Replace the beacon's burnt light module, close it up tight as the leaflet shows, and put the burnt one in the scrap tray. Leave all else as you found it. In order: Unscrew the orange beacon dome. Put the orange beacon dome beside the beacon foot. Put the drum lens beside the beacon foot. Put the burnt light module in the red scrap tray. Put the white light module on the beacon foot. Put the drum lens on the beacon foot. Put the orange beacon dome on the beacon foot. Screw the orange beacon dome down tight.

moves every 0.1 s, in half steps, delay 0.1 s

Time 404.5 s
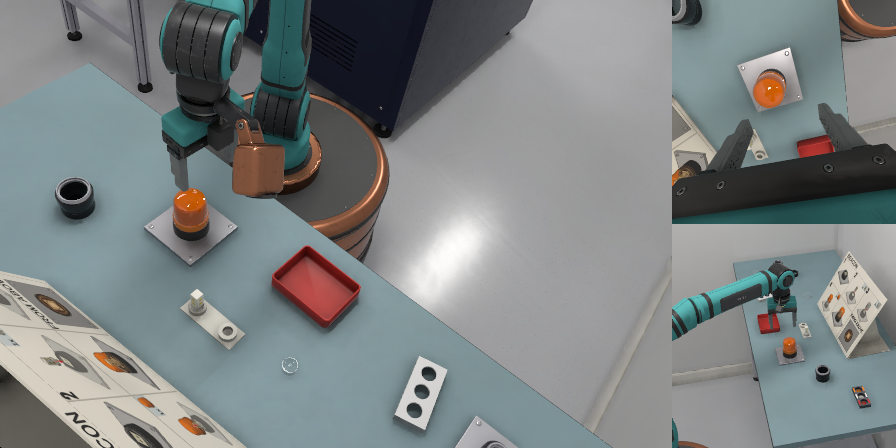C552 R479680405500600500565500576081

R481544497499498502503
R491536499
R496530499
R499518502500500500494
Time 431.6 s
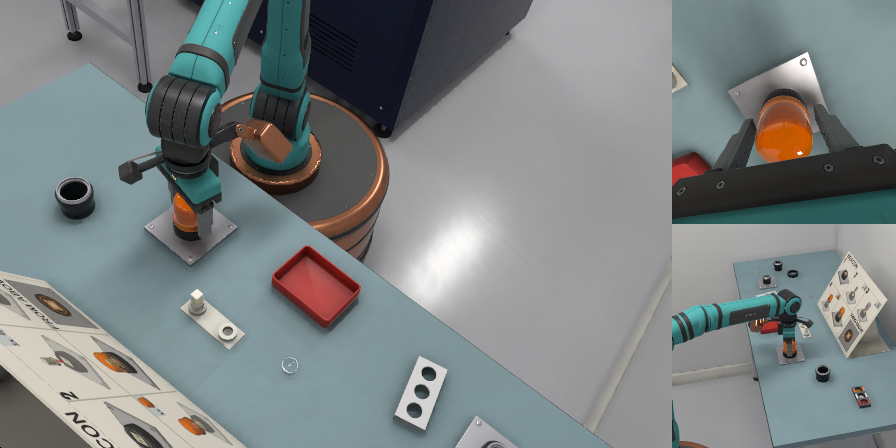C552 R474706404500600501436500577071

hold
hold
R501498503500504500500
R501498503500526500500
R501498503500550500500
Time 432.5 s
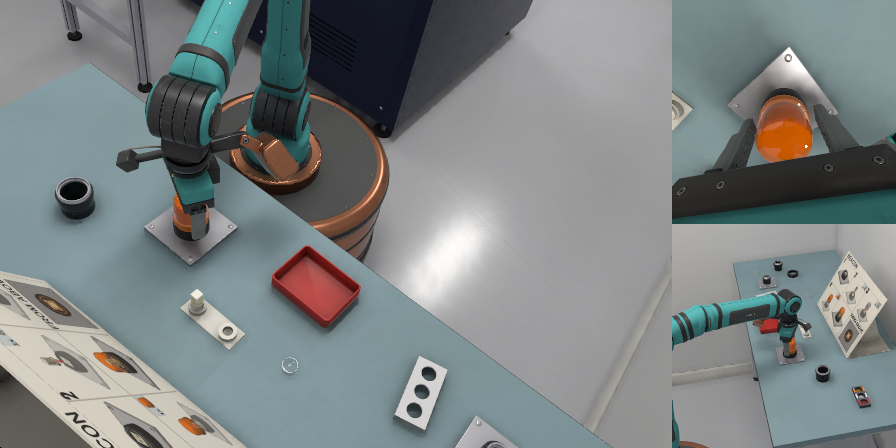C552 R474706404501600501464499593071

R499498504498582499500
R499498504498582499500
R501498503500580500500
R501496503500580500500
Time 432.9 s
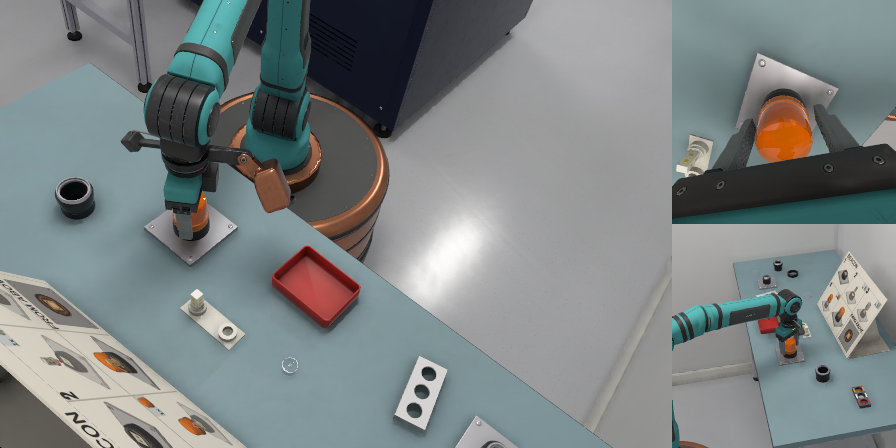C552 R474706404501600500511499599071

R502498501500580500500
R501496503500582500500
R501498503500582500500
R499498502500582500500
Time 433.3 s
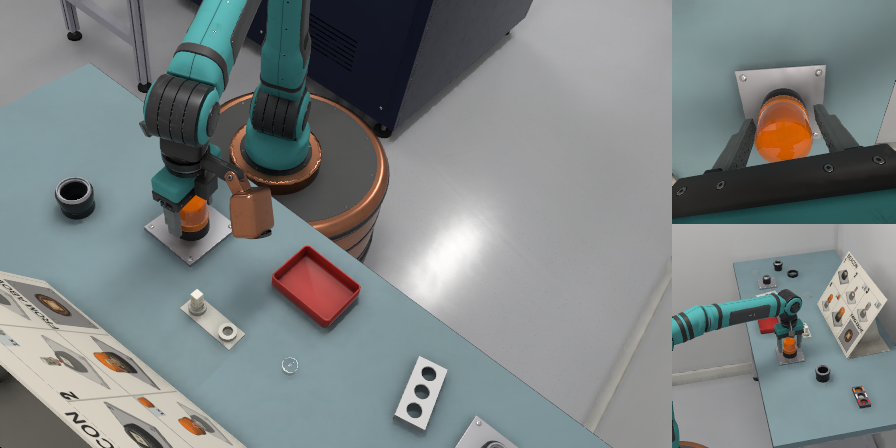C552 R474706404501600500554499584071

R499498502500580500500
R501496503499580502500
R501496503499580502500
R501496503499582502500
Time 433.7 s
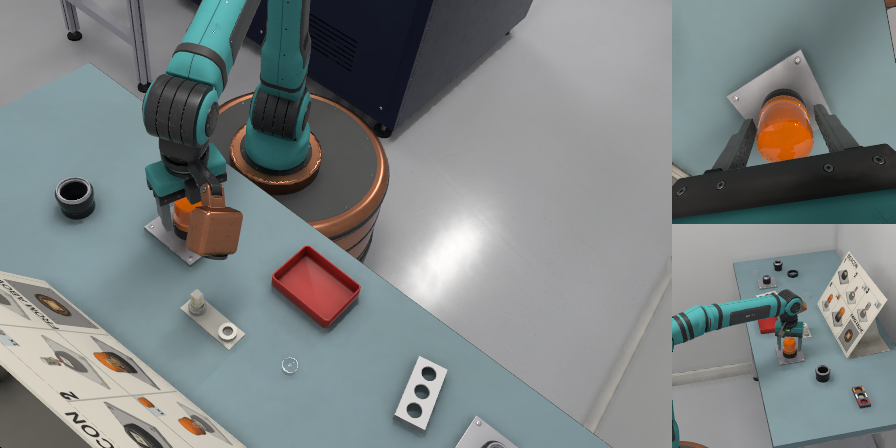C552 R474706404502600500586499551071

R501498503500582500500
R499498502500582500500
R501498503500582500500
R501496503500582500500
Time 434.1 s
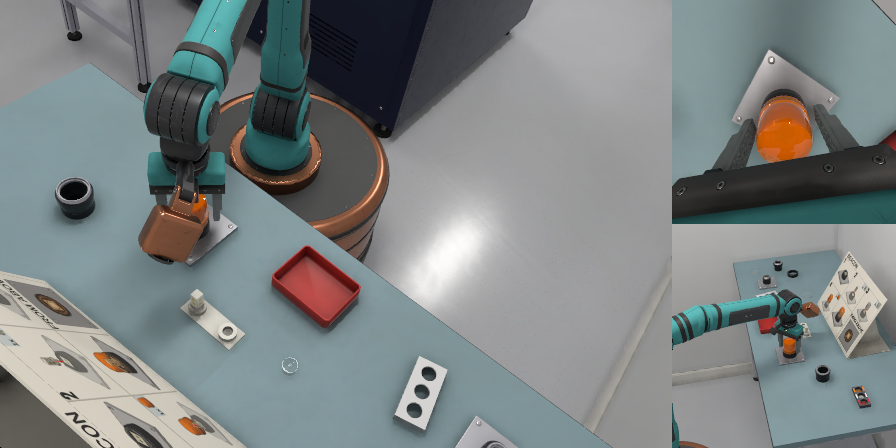C552 R474706404501600500600499507071

R501496503500580500500
R502496501500580500500
R500498500500580500500
R500498500500582500500
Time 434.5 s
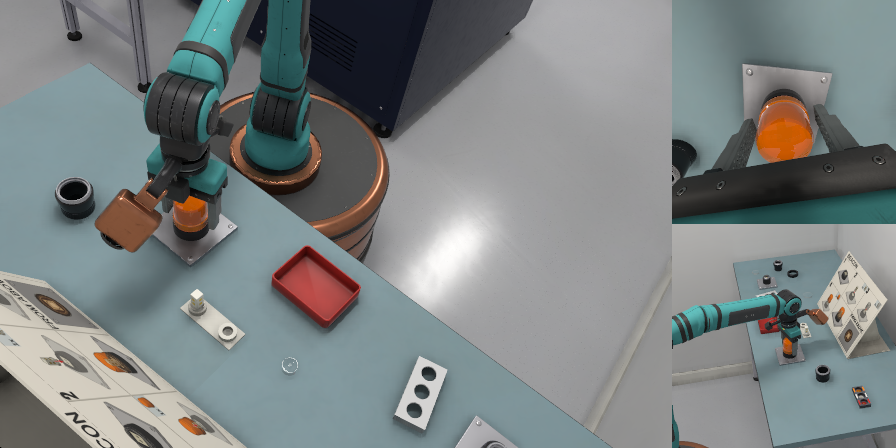C552 R474706404501600499592499462071

R499498502500578500500
R501498503500556500500
hold
hold
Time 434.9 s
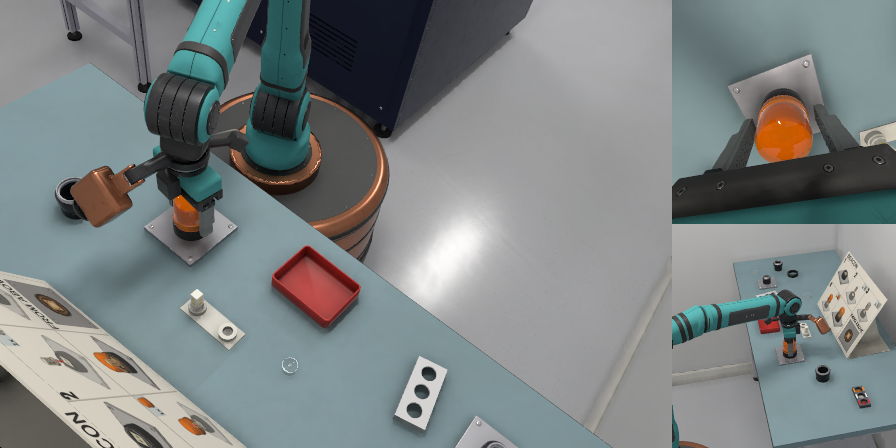C552 R474706404501600499568498426071

R501496503
hold
hold
hold
R499498504500500500494
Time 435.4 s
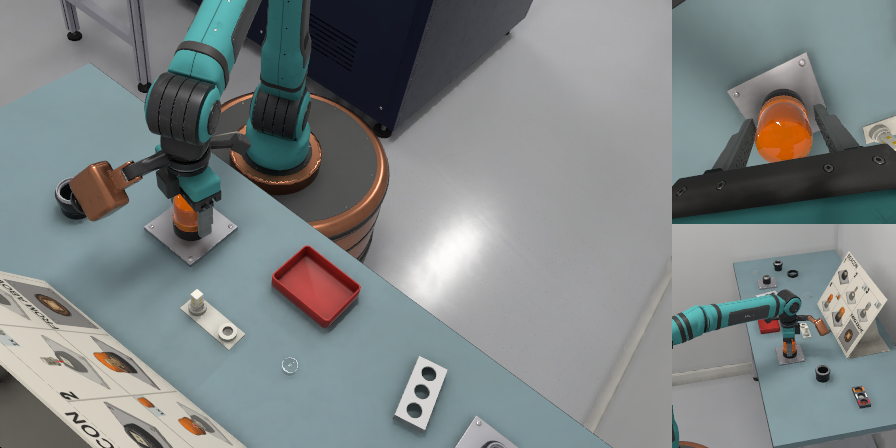C552 R474706404501600499564498423071

hold
R501498503500500500494
hold
R499496502500500500494
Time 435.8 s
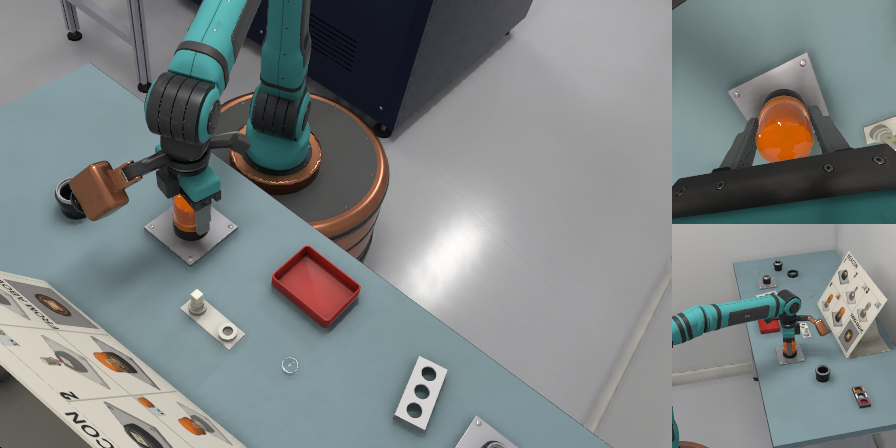C552 R474706404501600499564499423060

hold
R499496502500500500494
hold
R501496503
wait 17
R501496503499482502500
R501496503499450502500
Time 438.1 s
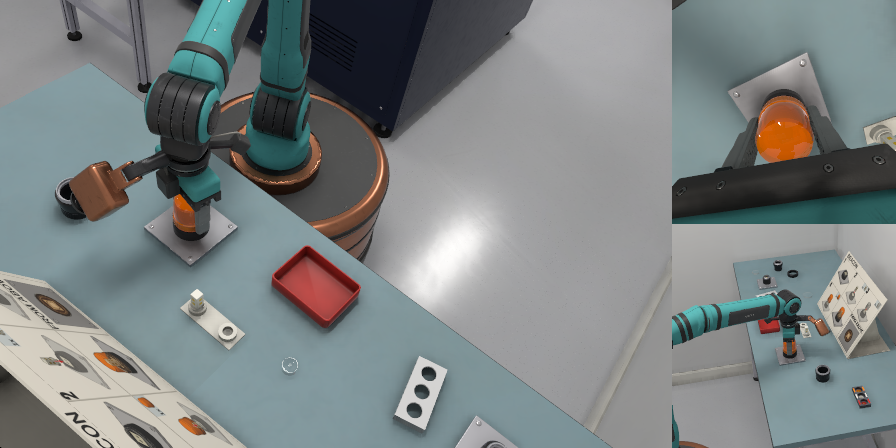C552 R474706404501600499565499424056

R501496503499420502500
R501496503500404500500
R501496503500398500500
R501496503500396500500
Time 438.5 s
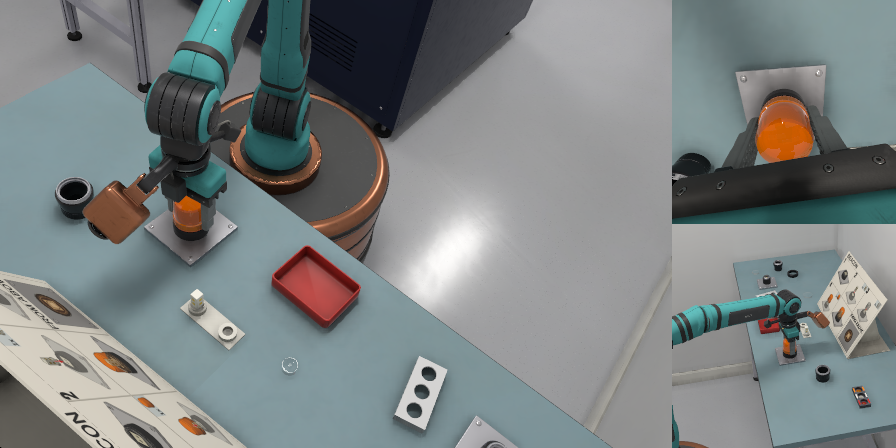C552 R474706404501600499591499457056

R501496503500396500500
R498496503499396502500
R498496503497396501500
R498496503497394501500
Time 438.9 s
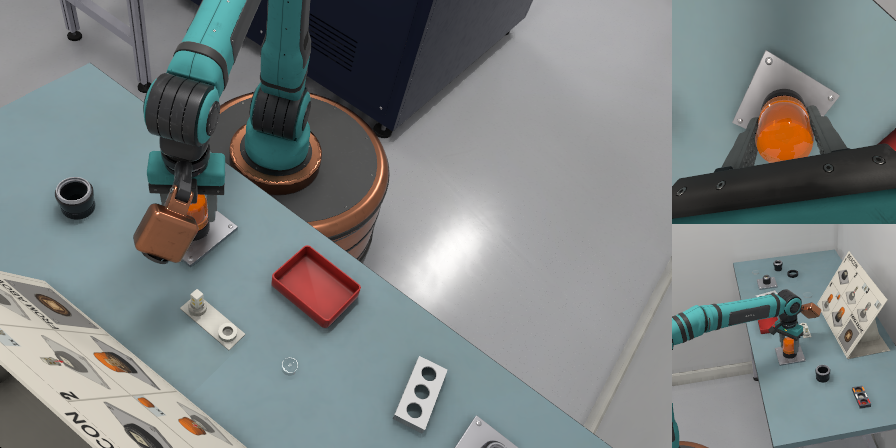C552 R474706404501600500599499515056

R499496502499394502500
R499496502499394502500
R501496503499396502500
R501496503499396502500
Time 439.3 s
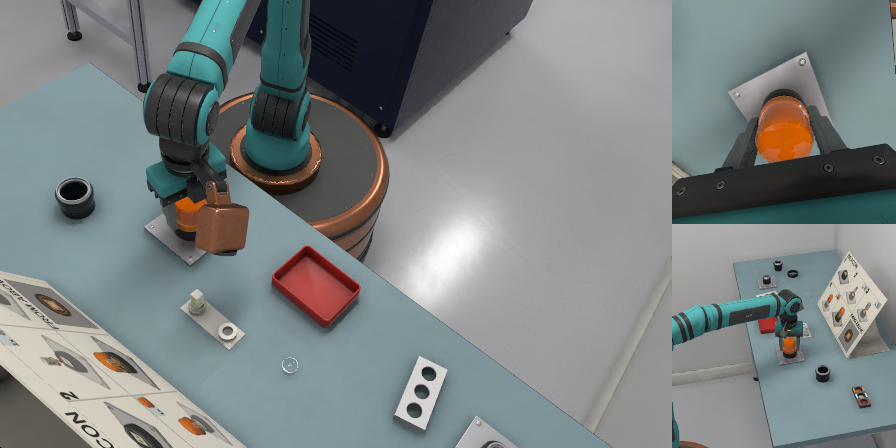C552 R474706404501600500573499569056

R499496502499396502500
R499496502497394501500
R499496502497394501500
R499496502497394501500
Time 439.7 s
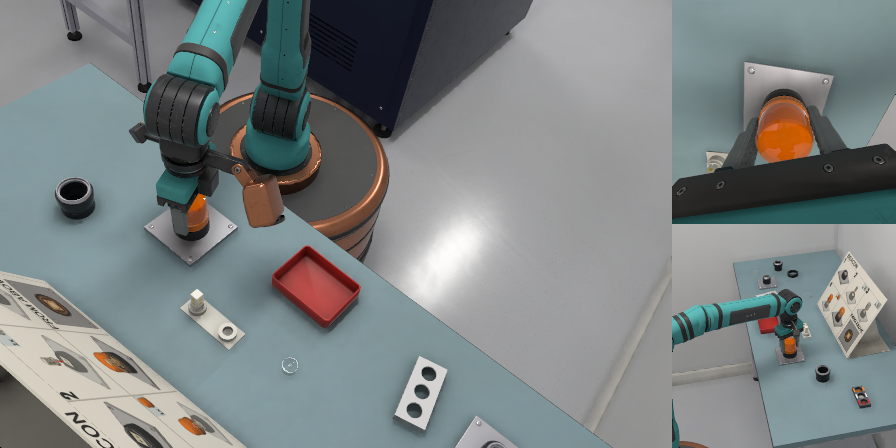C552 R474706404501600501521499598056

R501496503497396501500
R501496503497396501500
R501496503497396501500
R501496503498412499500
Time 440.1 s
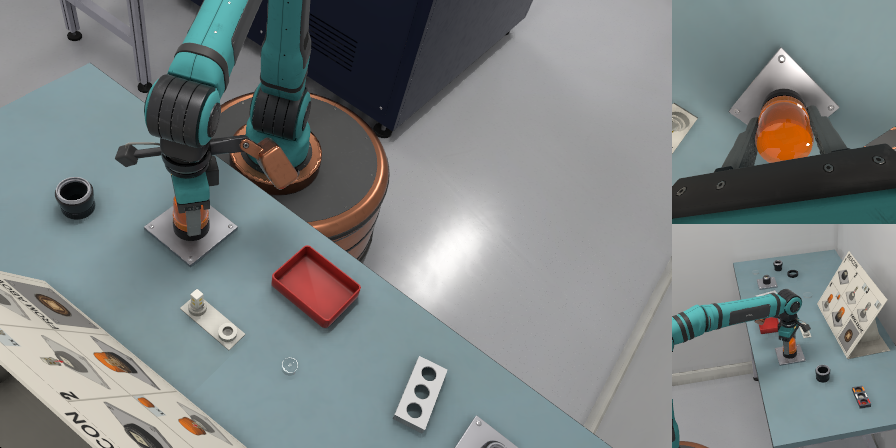C552 R474706404500600501463499593056

R501496503498444499500
hold
hold
hold
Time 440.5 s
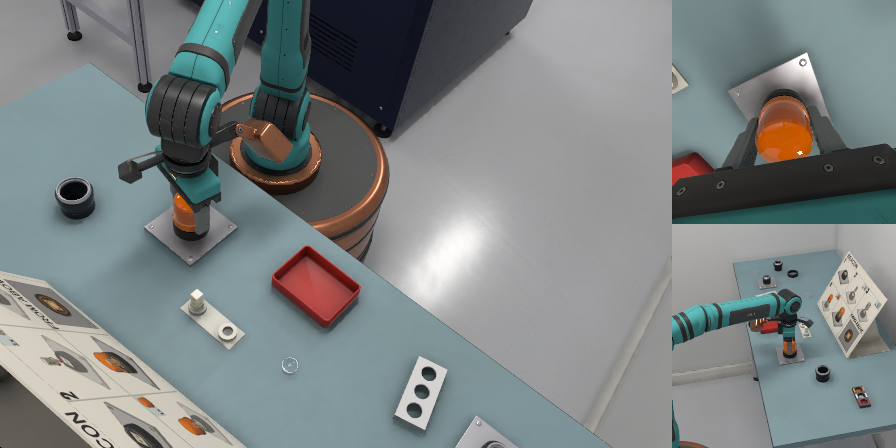C552 R474706404500600501436500577056

hold
R501496503500500500500
hold
hold
R501494503
hold
hold
R501498503
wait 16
R501498503500500500515
hold
hold
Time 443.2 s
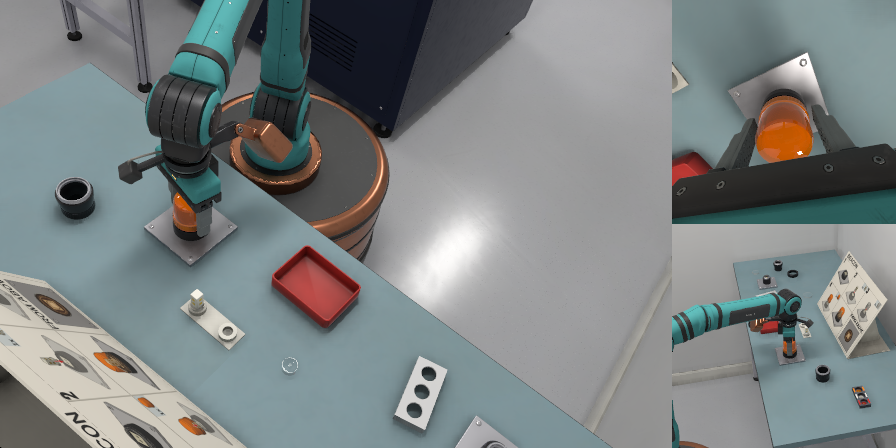C552 R474706404500600501436499576072

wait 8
R501496503500512500500
R501496503500536500500
R501496503500560500500
R501498503500574500500
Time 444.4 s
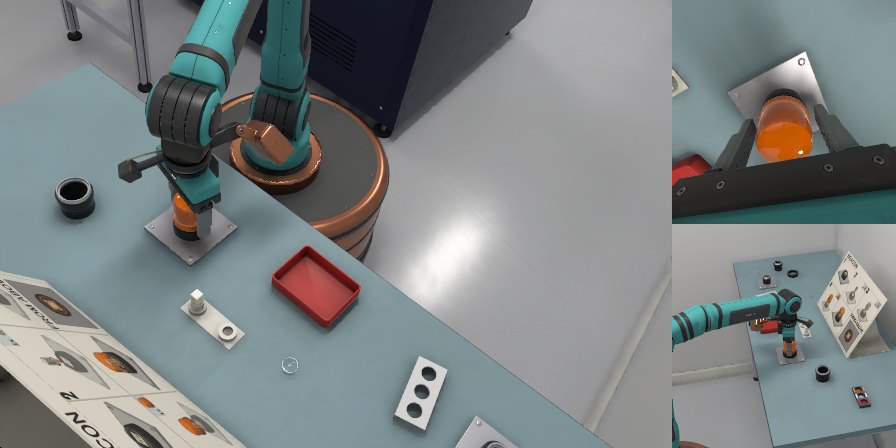C552 R474706404500600501441499580071

R501498503500580500500
R501498503500582500500
R501496503500582500500
R501496503498580499500
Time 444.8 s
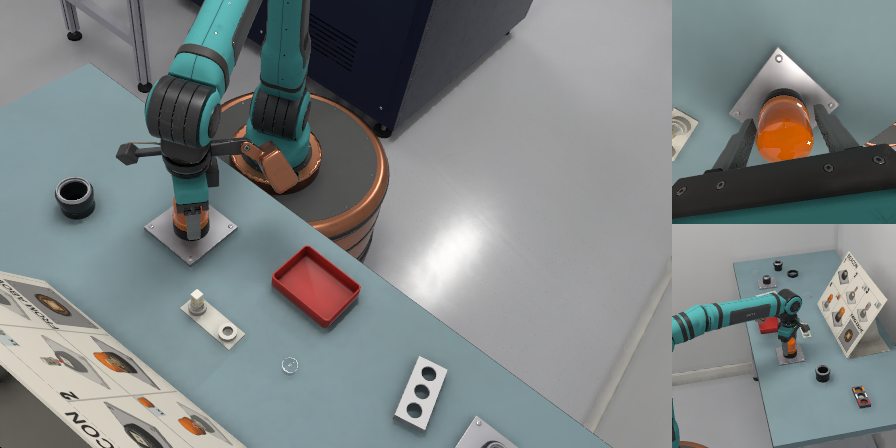C552 R474706404500600501480499598071

R499496504498580499500
R499498504498580499500
R501498503500582500500
R501498503500582500500
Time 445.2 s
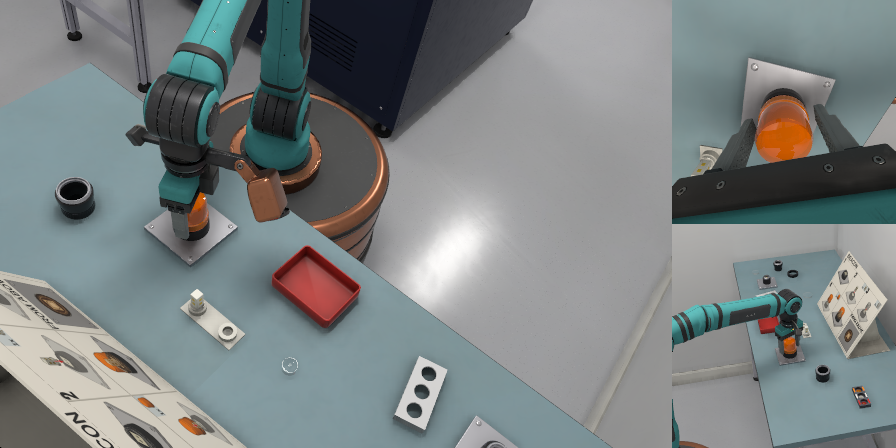C552 R474706404501600501526499597071

R502496501500582500500
R501496503500582500500
R499496502500580500500
R499498502500580500500
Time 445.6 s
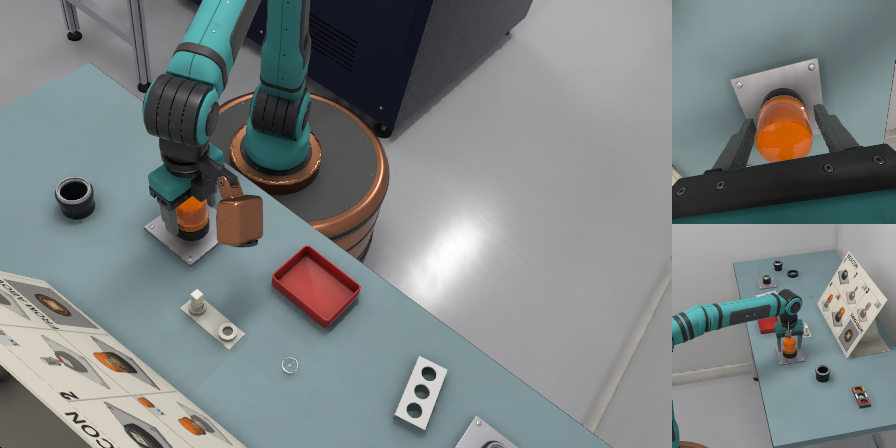C552 R474706404502600500567498574071

R499498502500580500500
R501498503500582500500
R501496503500582500500
R501496503500582500500
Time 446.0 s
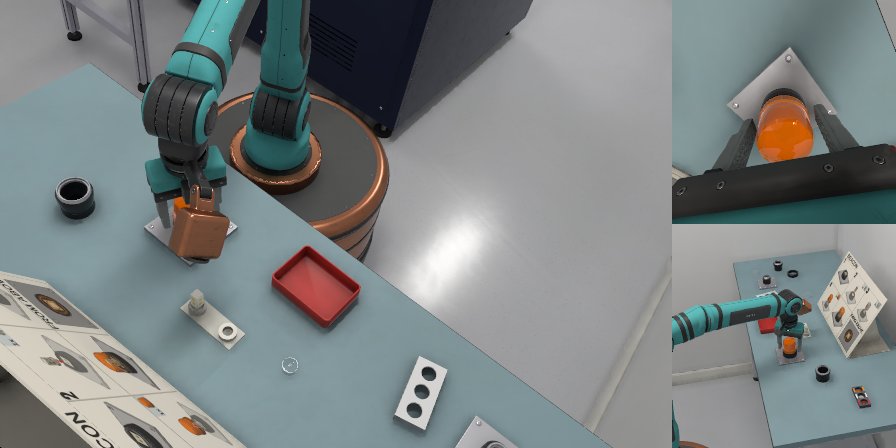C552 R474706404502600500593498537071

R501496503500582500500
R501498503500580500500
R501498503499580502500
R502498501502580501500
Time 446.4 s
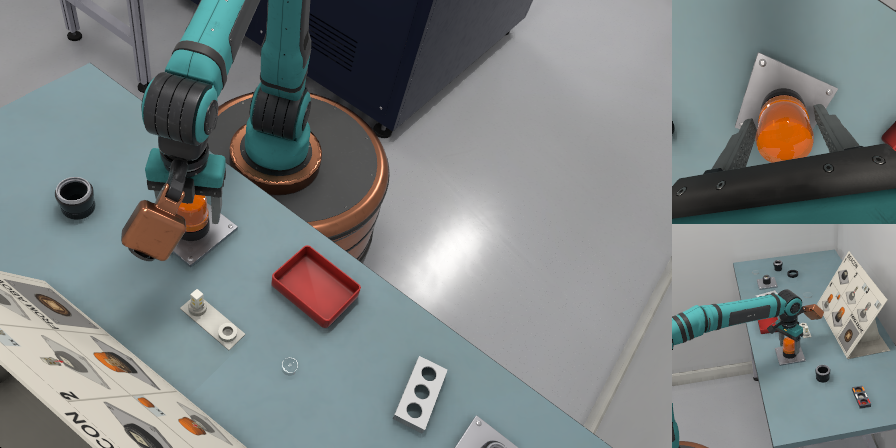C552 R474706404502600499600498491071

R502498501502582501500
R499498502500582500500
R499496502500582500500
R499496504500570500500
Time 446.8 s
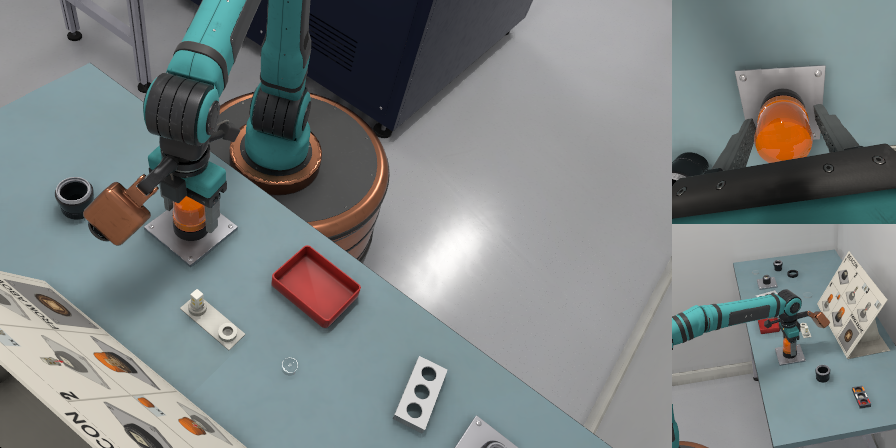C552 R474706404502600499585498447071

R501496503500544500500
R501498503
hold
hold
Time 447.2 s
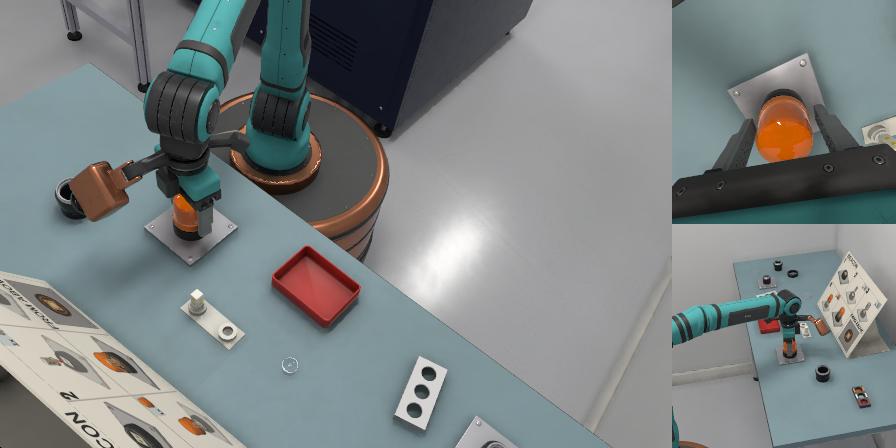C552 R474706404501600498565498424071

hold
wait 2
R501496503500500500494
hold
R501498503500502500494
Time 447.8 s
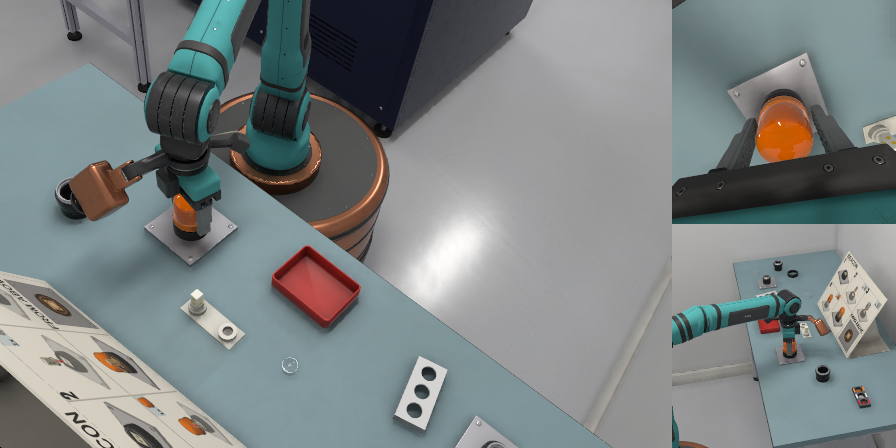C552 R474706404501600499565498424065

hold
R499498502500500500494
hold
R499496502500500500494
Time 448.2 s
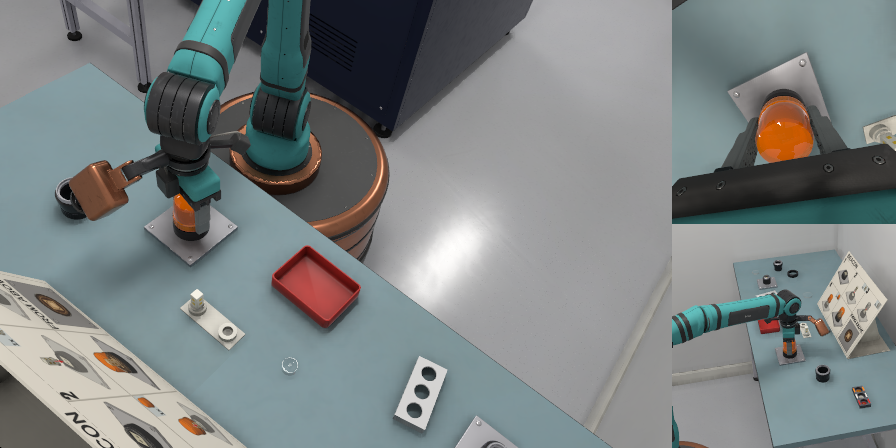C552 R474706404501600499564498423057

hold
R501496503
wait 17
R501496503499484502500
R501496503499454502500
R501496503499424502500
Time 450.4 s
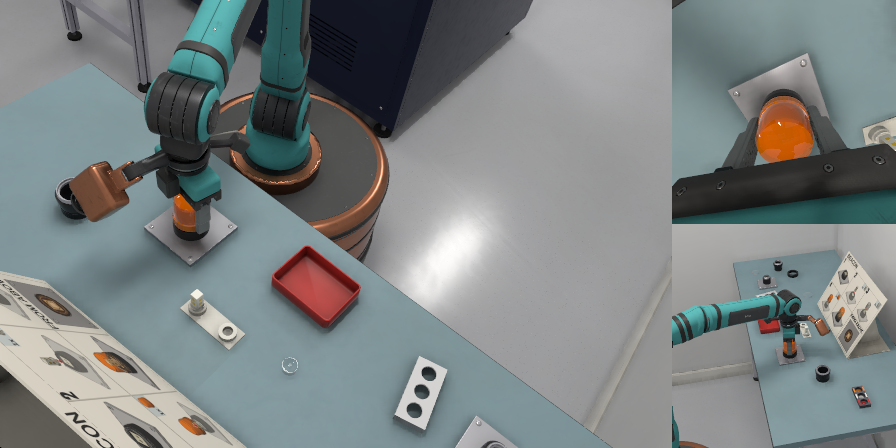C552 R474706404501600499567498426056

R499496502500404500500
R499496502500398500500
R499496502500396500500
R499496502497396501500
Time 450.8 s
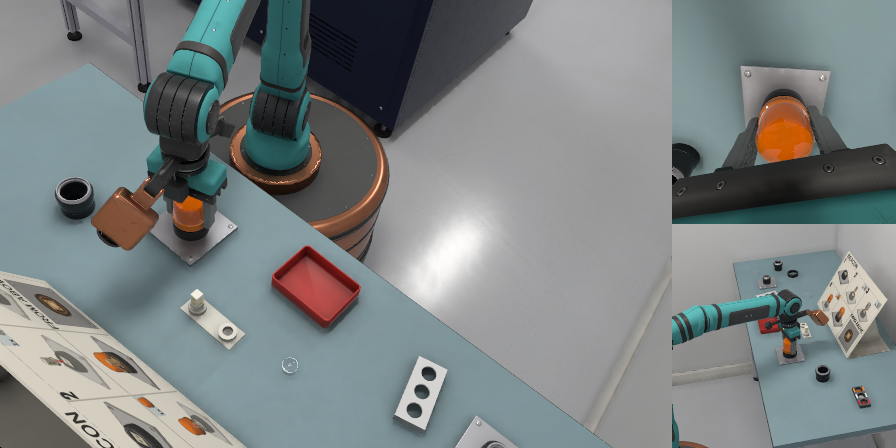C552 R474706404502600499595498470056

R499496504497394501500
R499496504497394501500
R499496504500394500500
R499496504500396500500
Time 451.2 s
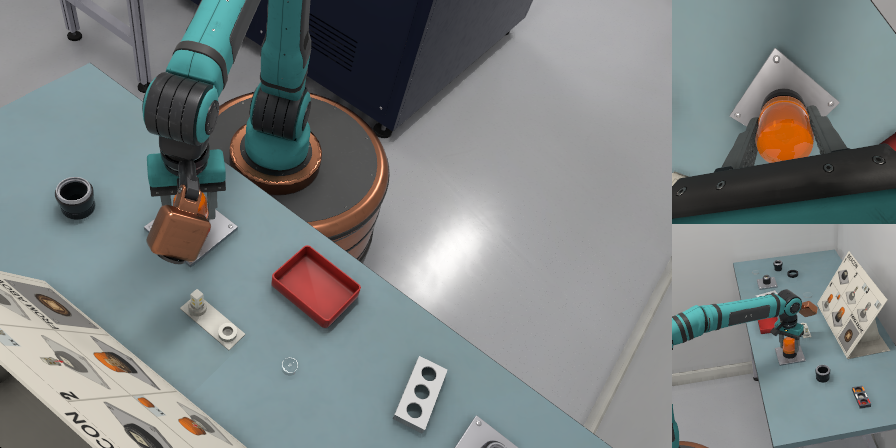C552 R474706404502600499596498529056

R499496504499396502500
R498496503499396502500
R498496503499394502500
R498496503499394502500
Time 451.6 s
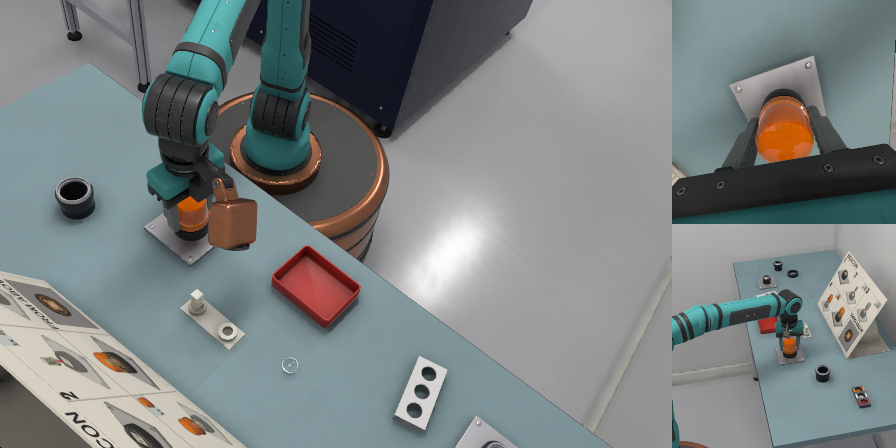C552 R474706404502600500563499578056

R499496502499394502500
R499496502499396502500
R499496502497396501500
R499496502497396501500
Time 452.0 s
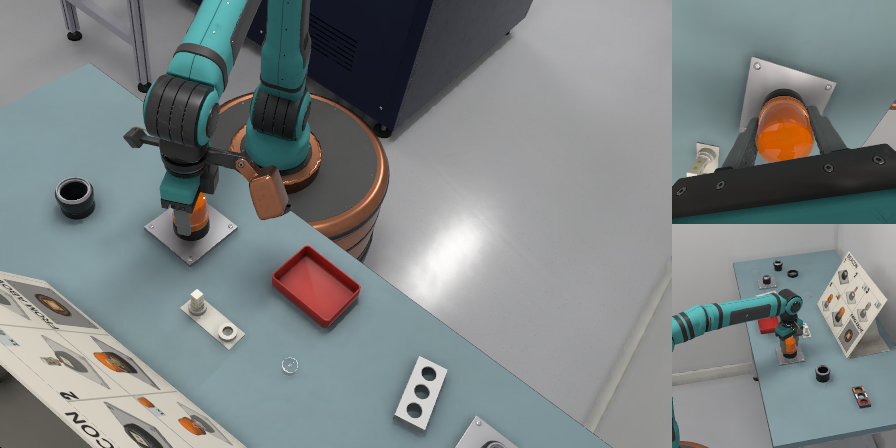C552 R474706404501600501508499600056

R501496503497396501500
R501496503497394501500
R501496503497410501500
R501496503498440499500
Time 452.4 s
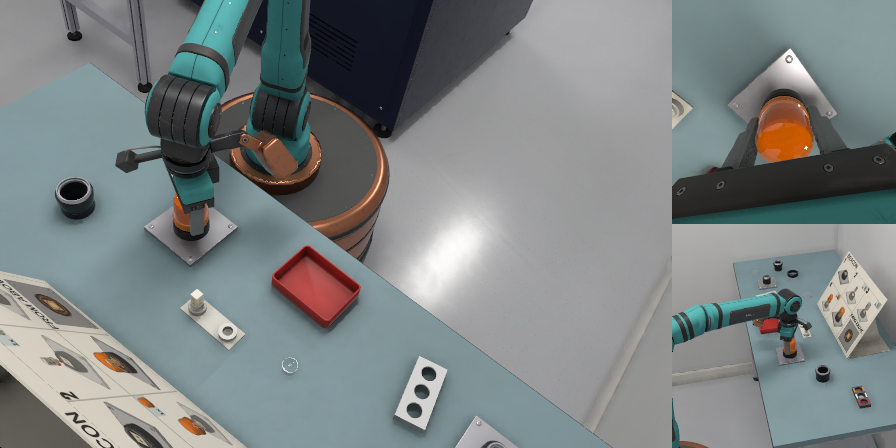C552 R474706404500600501451499587056

hold
hold
hold
hold
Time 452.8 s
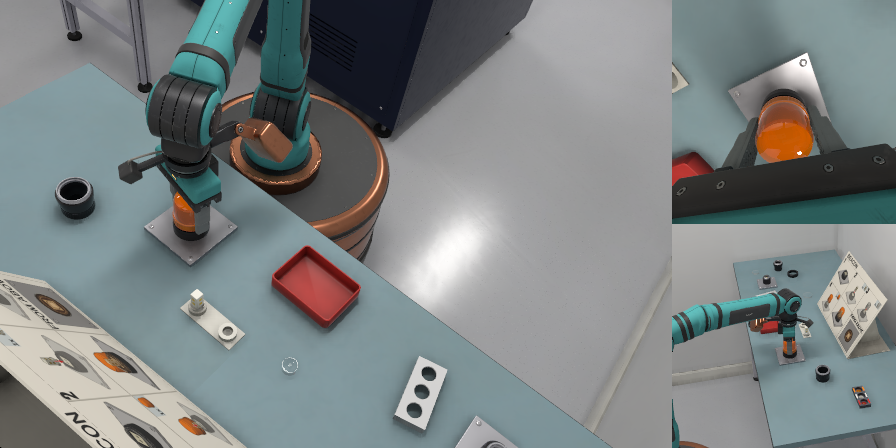C552 R474706404500600501435499576056

R501498503500500500500
R501496503
hold
R498494503
hold
R501498503
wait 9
R498498503
hold
hold
hold
R501498503
hold
hold
R501498503500500500515
hold
hold
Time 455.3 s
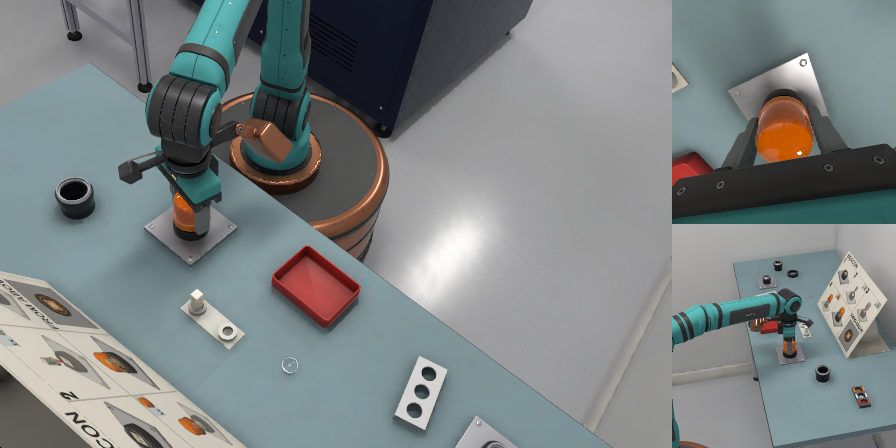C552 R474706404500600501435499576069

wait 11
R501496503
hold
hold
R499496502
hold
hold
hold
R501496503500504500500
R501496503500526500500
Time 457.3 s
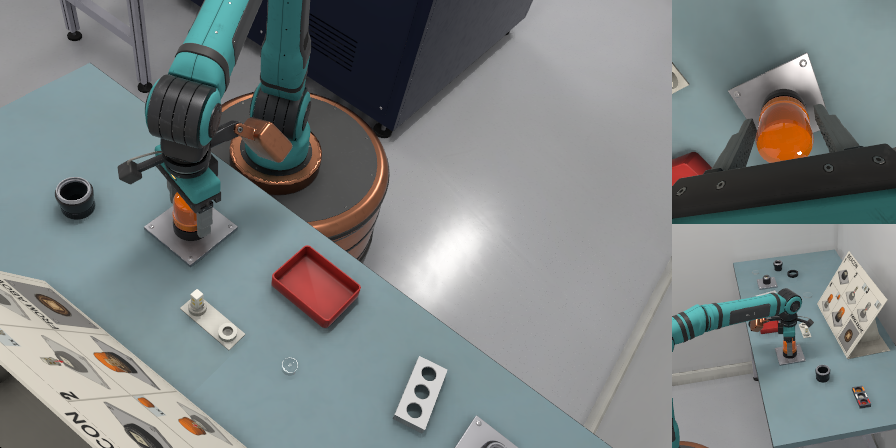C552 R474706404500600501435499576071

R499496504500550500500
R499498504500570500500
R502498504500578500500
R502498504500582500500
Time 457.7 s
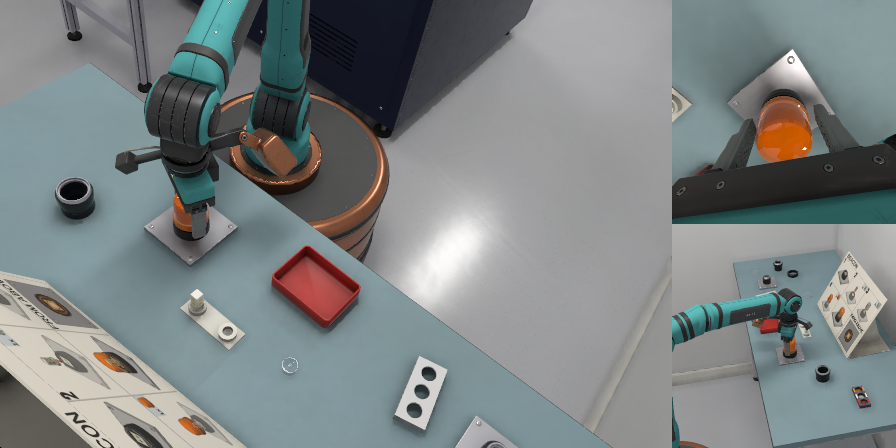C552 R474706404500600502459499591071

R503496502500582500500
R502496501498582499500
R502496501498582499500
R501498503500580500500
